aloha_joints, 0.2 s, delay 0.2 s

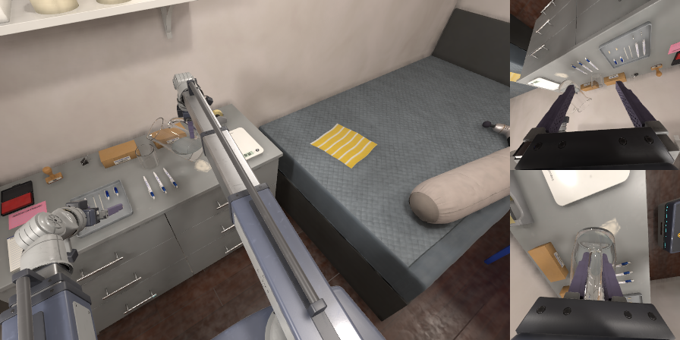R joints 8 199 206 2 -85 -76, 872 -282 176, 10 3 -99, -92 38 -8, 21. L joints 0 4 12 24 -51 -36, 617 95 245, 63 -32 -71, 45 89 0, 80. Torso joints 725. Camera 29 -44 875, 56 -37 -74, -55 -84 0
[0.003, 0.004, 0.012, 0.424, -0.890, -0.623, 1.00, 0.147, 0.199, 0.206, 0.042, -1.475, -1.326, 0.26, 0.725]

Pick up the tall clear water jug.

[0.004, 0.003, 0.011, 0.426, -0.890, -0.625, 1.00, 0.064, 0.204, 0.211, -0.174, -1.504, -1.170, 0.00, 0.726]
